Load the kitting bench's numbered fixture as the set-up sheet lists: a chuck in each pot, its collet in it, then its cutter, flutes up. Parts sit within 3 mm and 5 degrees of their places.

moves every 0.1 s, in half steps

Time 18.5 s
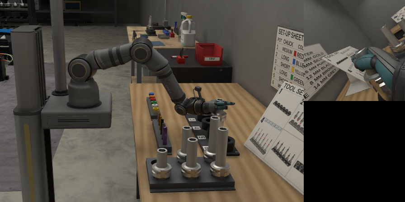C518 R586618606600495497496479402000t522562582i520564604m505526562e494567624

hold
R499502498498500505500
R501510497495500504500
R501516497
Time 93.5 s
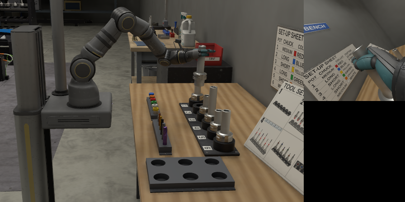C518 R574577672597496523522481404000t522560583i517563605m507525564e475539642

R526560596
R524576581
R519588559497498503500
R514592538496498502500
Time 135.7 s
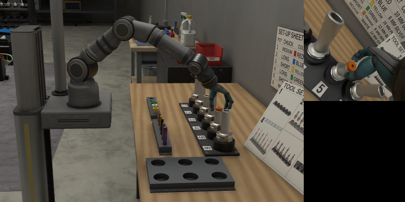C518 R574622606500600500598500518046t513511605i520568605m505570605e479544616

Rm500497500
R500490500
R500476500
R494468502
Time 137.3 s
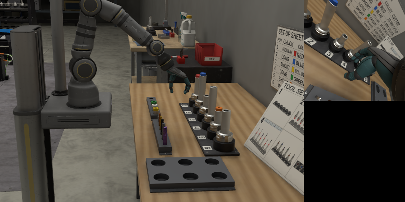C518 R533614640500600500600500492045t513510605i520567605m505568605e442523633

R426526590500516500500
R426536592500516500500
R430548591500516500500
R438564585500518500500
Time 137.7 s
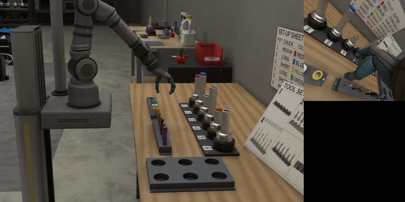C518 R518620658500600500598500482045t513510605i520567605m505568605e438523634

R454578570500518500500
R468584553503516501500
R484572529503512501500
R494552511503508501500
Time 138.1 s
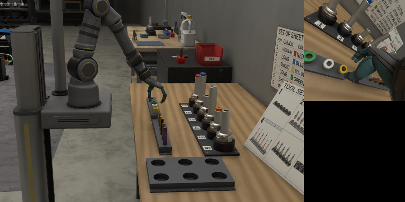C518 R511635669500600500596500472045t513510605i520567605m505568605e448526644

R498526501
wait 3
R502500499
hold
R502502499
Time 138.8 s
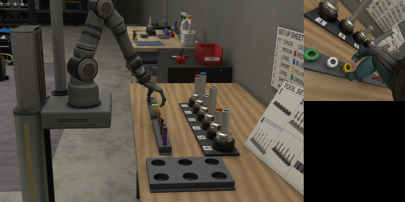C518 R511639669500600500595500470045t513510605i520567605m505568605e451527647

R502512499
R501522497
R502528499
R502524499
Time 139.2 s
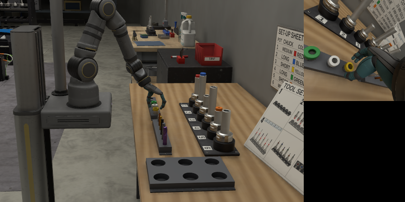C518 R511642669500600500595500470045t513510605i520567605m505568605e454528649

R502514499
hold
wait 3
R501500497
R503500497
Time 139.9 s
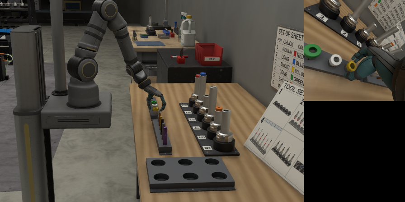C518 R511644669500600500595500470045t513510605i520567605m505568605e455529650

hold
hold
hold
Rt500504499i500496500m500496500
Ri500495500m500495500
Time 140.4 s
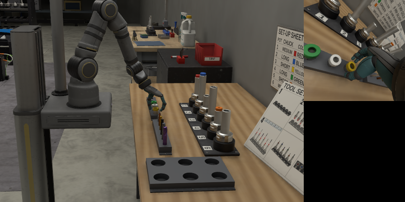C518 R511644669500600500595500470041t513512604i520565605m505566605e455529650

Rt500505500i500495500m500495500
Rt500504500i500495500m500495500
Rt500504500i500496500m500495500
Rt500504500i500496500m500495500
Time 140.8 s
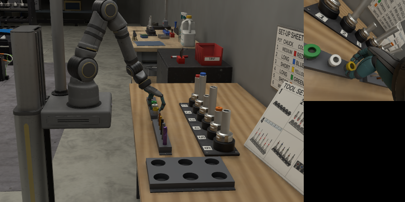C518 R511644669500600500595500470030t513517604i520560605m505559605e455529650

Rt500504500i500496500m500495500
Rt500504500i500496500m500495500
Rt500504500i500496500m500495500
Rt500499500i500496500m501500500
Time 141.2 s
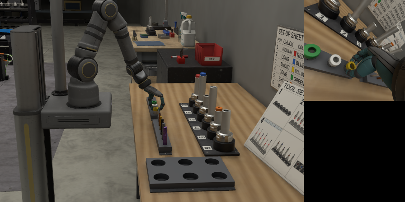C518 R511644669500600500595500470023t513519605i520555605m505555606e455529650

Rm500501500
Rt500505499i500499500m500497499
Rt501511498i499498499m499495498
hold
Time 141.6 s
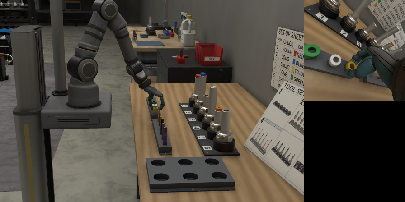C518 R511644669500600500595500470022t513520604i520555605m505555605e455529650

Ri499497499
Rt500508498
Rm500495499
Rt500508498i500496499
Rt500509498
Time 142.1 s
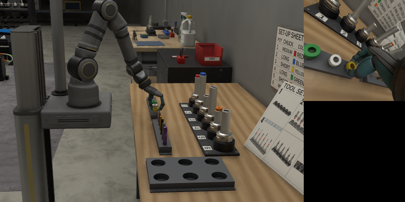C518 R511644669500600500595500470021t513521604i520555605m505555605e455529650

hold
hold
R502482499m500494498
R502464499
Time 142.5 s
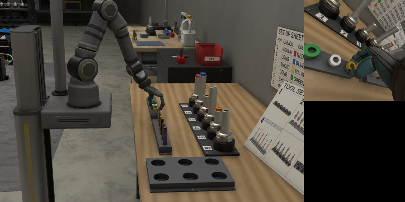C518 R511643669500600500595500470021t513521604i520555605m505555606e455529649

R504446498500496500500t500510498i499496499
R511438495500492500500
R535432491500486500500
R560428488500482500500
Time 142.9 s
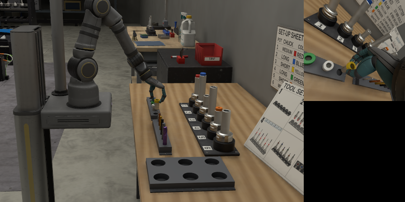C518 R514632668500600500597500475021t513521604i520554605m505555606e447525643

R586428483500480500500i499495499
R600430479500478500500t500511498
R610436477500476500500
R612442478499476498500
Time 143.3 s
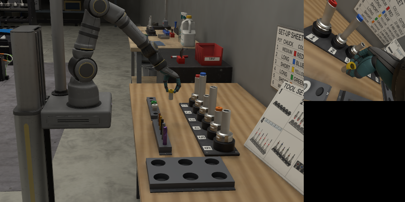C518 R532619665499600500599501488021t513521605i520554605m505555606e449525639

R614450477499478498500
R616454477499478498500
R617462474500476500500
R615470475500476500500
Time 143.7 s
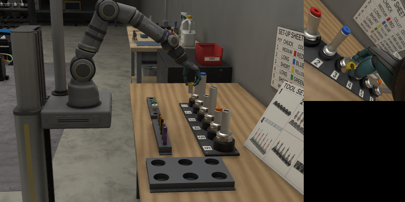C518 R554610661499600500600501503021t513521605i520554605m505555606e460529637

R597486478499480498500
R576498485499482498500
R544512492499484498500
R522518495502488499500
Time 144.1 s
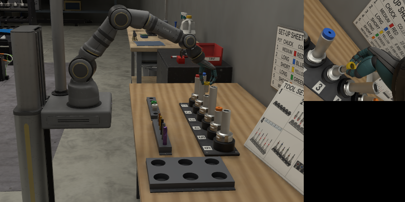C518 R569609658500600499599500515021t513521605i520554605m505555606e472536633

R506514498
hold
hold
hold
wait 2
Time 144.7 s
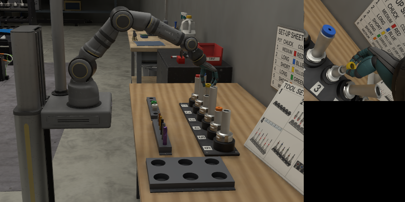C518 R570611658500600500598500518021t513521605i520554605m505555606e474537632

R498500501
hold
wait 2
R501506497
R501512497
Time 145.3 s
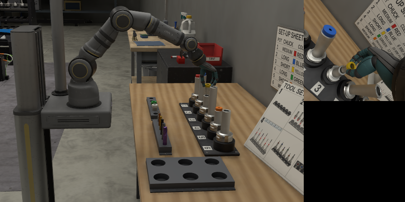C518 R570611658500600500598500518021t513521605i520554605m505555606e474537632

R501514497
R500512500
R500508500
hold
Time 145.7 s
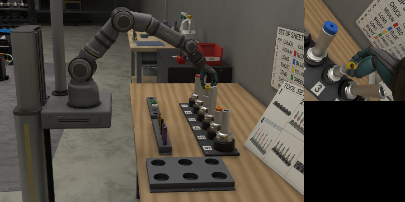C518 R570614658500600500598500518021t513521605i520554605m505555606e474537632

hold
hold
R499508498
R500516500
R500524500
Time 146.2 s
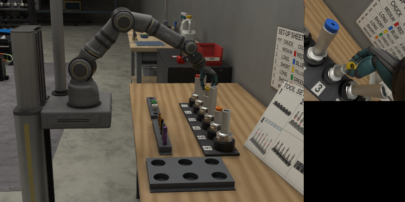C518 R570615658500600500598500518021t513521605i520554605m505555606e475538632

R500526500
R499528498
R499526498
R501516497
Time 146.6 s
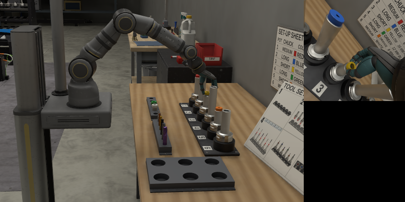C518 R570621658500600500598500518021t513521605i520554605m505555606e476539633

hold
hold
Rt500508498i500497499m500495498
Rt500503500i500499500m500498500
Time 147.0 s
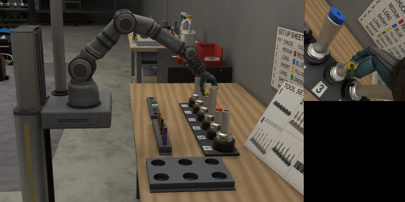C518 R570621658500600500598500518021t513520605i520554605m505554605e477539633

Rt500499500i500501500m500501500
Rt500499500i500502500m500502500
Rt500499500i500502500m500503500
R500502500t500498500i500503500m500503501
Rt500495500i500506500m500508501
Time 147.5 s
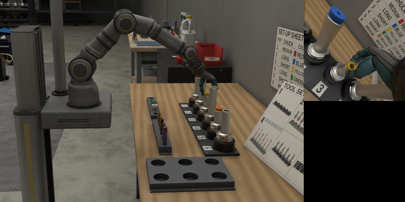C518 R570621658500600500598500518026t513517605i520557605m505556605e477540633

Rt500491499i500511500m500515500
Rt500494500m500514500
Rt500497500m500506500
Rm501500500
Rm500498500
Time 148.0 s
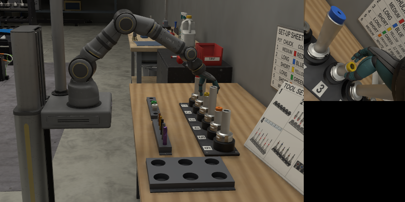C518 R570622658500600500598500518045t512511605i520567605m506569605e477540633

R499496498
R499484498
R499472498
R494470502
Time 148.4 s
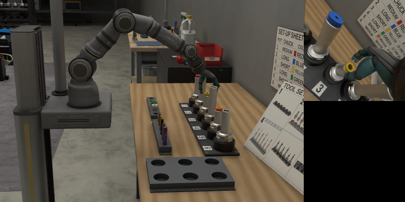C518 R570619658500600500598500518044t512511605i520567605m505568605e476539633

R486474508500502500500
R466482521500504500500
R444486532500506500500
R420494547500506500500
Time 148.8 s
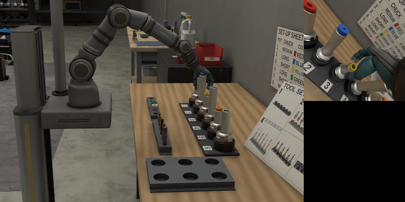C518 R562615663500600500599500515044t512511605i520567605m505568605e470534635

R406500555500506500500
R401508558500506500500
R399512558498508501500
R399518558499508503500
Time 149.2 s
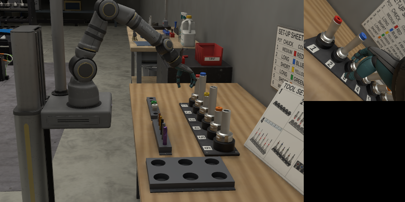C518 R543617674501600500599499511044t512511605i520567605m505568605e457528642

R401522559501508502500
R402530557501506502500
R402534557500506500500
R406542555500508500500
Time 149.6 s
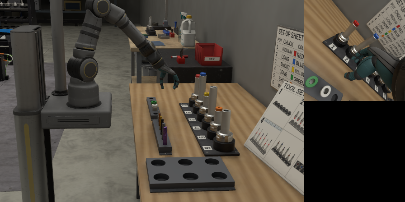C518 R524622685501600500600499507044t512511605i520567605m505568605e448526646

R412552553501508502500
R426562545501508502500
R442566533501506502500
R465560519500506500500e515518541
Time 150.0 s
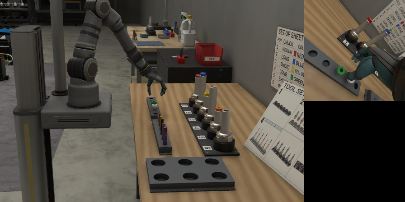C518 R510634693500600500600500502044t512511605i520567605m505568605e447528653

R484546509
R496526502
hold
hold
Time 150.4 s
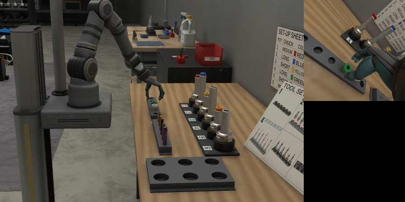C518 R509639694500600500600500501044t512511605i520567605m505568605e449530657

hold
hold
hold
R504498498
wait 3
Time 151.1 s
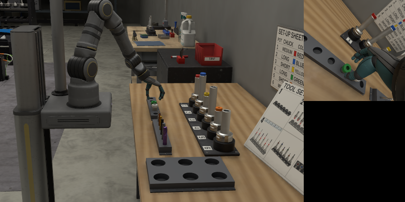C518 R510639694500600500600500501044t512511605i520567605m505568605e449530657

R501510497
R501522497
R499528498
R500526500501500502500
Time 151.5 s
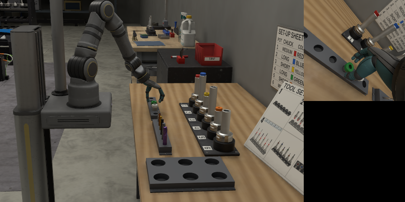C518 R509643694500600500600500501044t512511605i520567605m505568605e450531659

R501516497
hold
R501500497
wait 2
Rt500505500i500495500m500495500
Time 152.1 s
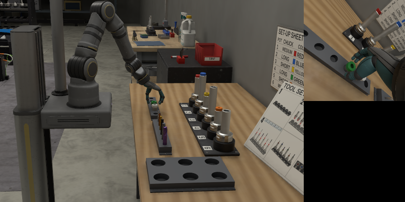C518 R509644694500600500600500501044t512511605i520567605m505568605e451532661

hold
Rt500505500i500495500m500495500
Rt500505500i500495500m500495500
Rt500505500i500495500m500495500
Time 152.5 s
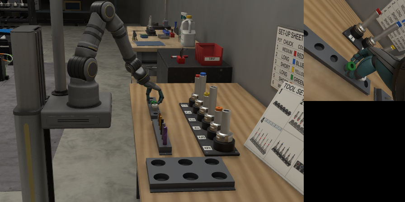C518 R509644694500600500600500501031t513517605i520560605m505561605e451532661

Rt500505500i500495500m500495500
Rt500505500i500495500m500495500
Rt500506500i500495500m500495500
Rt500501500i500499500m500495500
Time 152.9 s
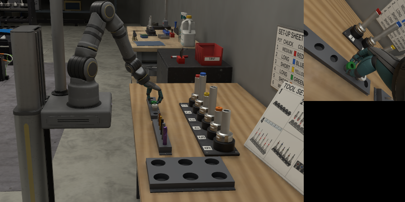C518 R509644694500600500600500501023t513521605i520556606m505555606e451532661

Rt500504499i500498500m500499500
Rt501508498i499496499m500498499
Rt501512497i499494498m500497498
Rt501509497i499495498
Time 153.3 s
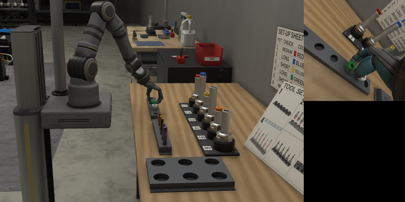C518 R509644694500600500600500501021t513522605i520556606m505555605e451532661

hold
hold
Rt500509498
hold
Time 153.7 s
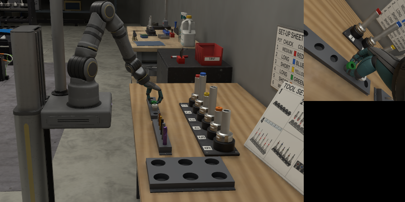C518 R509644694500600500600500501021t513522604i520556605m505555605e451532661

hold
R502482499t501510498
R502464499m500496499
R503444497i499495499
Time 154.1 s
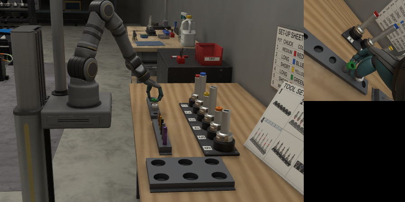C518 R510640694500600500600500501021t512522604i520556605m505555605e450531659

R506432493500498500500i499494499
R517414488500496500500t501510498m500495498
R533400480500496500500
R549398466500494500500t501511498
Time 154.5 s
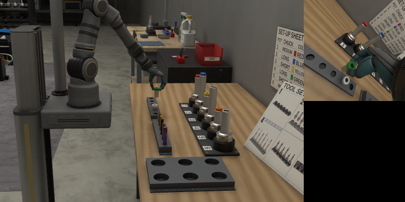C518 R514623692500600500600500503021t512522604i520556606m505555605e446526648

R563402454
R576412444500494500500
R582422437500494500500
R585432429500494500500
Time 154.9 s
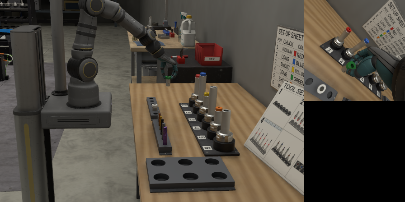C518 R528607681500600501600500507021t512522605i520556606m505555605e443524640

R585438425497494499500
R587446419497494499500
R587452417499494498500
R587458413500494500500
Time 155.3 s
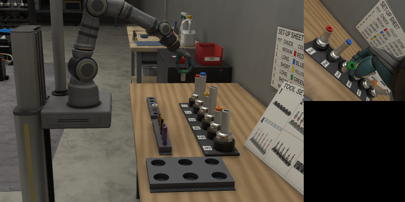C518 R544597666500600500600500510021t512522605i520556606m505555605e447524638

R585464409500494500500
R584470406500494500500
R583476404499494498500
R579482401499494498500
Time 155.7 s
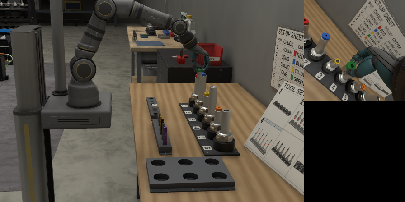C518 R560591648500600500599500514021t512522605i520556606m505555605e457527637

R574488403499494498500
R559498414500494500500
R543506432
R526514459501496497500
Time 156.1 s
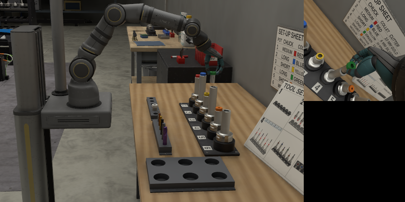C518 R571591633499600500599501517021t512522605i520556606m505555605e468533633

R513516479
R504512494
R500504500500500500500
R500500500
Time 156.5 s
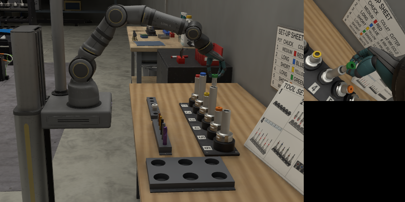C518 R572593632500600500598500518021t512522605i520556606m505555605e470534631

hold
hold
R500504500
R499510503
R499514503
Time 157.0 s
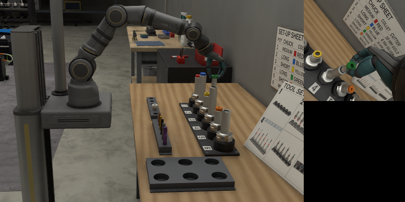C518 R572594632500600500598500518021t512522605i520556606m505555605e470534631

R498514501
R499510498
hold
hold
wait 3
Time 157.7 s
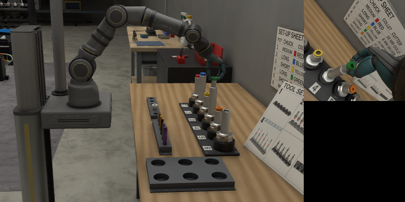C518 R572596632500600500598500518021t512522605i520556606m505555605e470534631

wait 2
R499508498
R499518498
R499526498
R499528498
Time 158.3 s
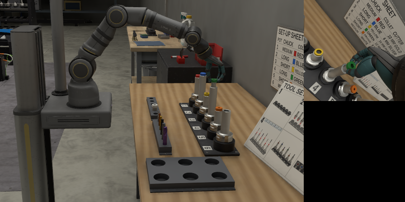C518 R572599632500600500598500518021t512522605i520556606m505555605e470534631

R499528498
R501524497
R500516500
R500506500
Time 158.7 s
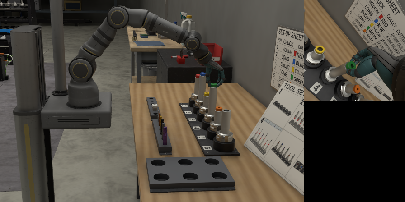C518 R572604632500600500598500518021t513522605i520556606m505555605e471535631

hold
hold
Rt501506499i500497499m500498499
Rt500501500i500499500m500499500
Rt500499500i500501500m500501500
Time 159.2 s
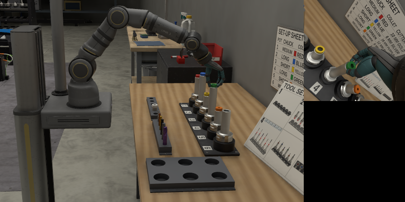C518 R572604632500600500598500518022t513521605i520556606m505555605e471535631

Rt500498500i500502500m500502500
Rt500498500i500503500m500503500
Rt500497500i500503500m500503500
Rt500493500i500508500m500510501
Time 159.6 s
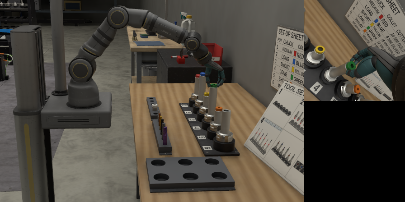C518 R572604632500600500598500518027t512519605i520559606m505557604e471535631

Rt500492500i500509500m500514501
Rm500509500
Ri500503500m500503500
Rm500499500
